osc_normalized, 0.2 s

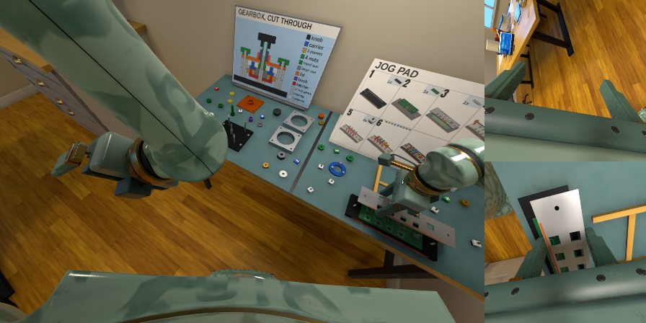R 359 -391 836, 2 1 -100, 87 -50 1, 58. L 290 242 1047, 3 85 -53, 20 -52 -83, 110. Base. Camera 158 3 1311, 56 3 -83, 5 -100 0

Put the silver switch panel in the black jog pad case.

[-0.085, 0.048, -0.085, 0.000, 0.000, 0.000, 0.14, 0.000, 0.000, 0.000, 0.000, 0.000, 0.000, -1.00, 0.000, 0.000, 0.000]
